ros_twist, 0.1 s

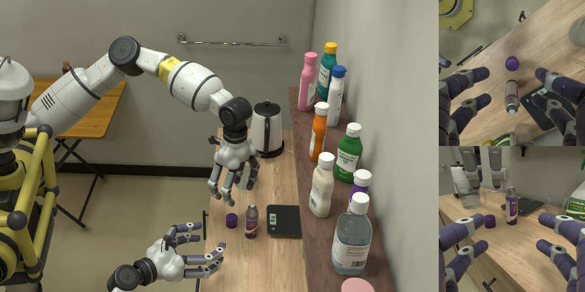R 675 -25 106, 81 56 -18, 57 -82 0, 101, tips 29 -63 234, 29 63 234, -29 63 234, -29 -63 234. L 790 155 186, 0 0 -100, 69 72 0, 86, tips 29 56 235, 29 -55 234, -29 -55 234, -29 55 235. Camera 603 -1270 1439, 7 80 -59, 100 -9 0

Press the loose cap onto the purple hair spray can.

right_twist: {linear: {x: 0.000, y: -0.001, z: 0.000}, angular: {x: 0.00, y: 0.00, z: 0.00}}
right_gripper: {position: 0.101}
right_thumb: {thumb_x: 0.000, thumb_y: 0.000, thumb_z: 0.000}
right_index: {index_x: 0.000, index_y: 0.000, index_z: 0.000}
right_middle: {middle_x: 0.000, middle_y: 0.000, middle_z: 0.000}
right_ring: {ring_x: 0.000, ring_y: 0.000, ring_z: 0.000}
left_twist: {linear: {x: -0.004, y: 0.005, z: -0.025}, angular: {x: 0.00, y: 0.00, z: 0.00}}
left_gripper: {position: 0.084}
left_thumb: {thumb_x: 0.000, thumb_y: -0.028, thumb_z: -0.007}
left_index: {index_x: 0.000, index_y: 0.028, index_z: -0.008}
left_middle: {middle_x: 0.000, middle_y: 0.028, middle_z: -0.008}
left_ring: {ring_x: 0.000, ring_y: -0.034, ring_z: -0.008}
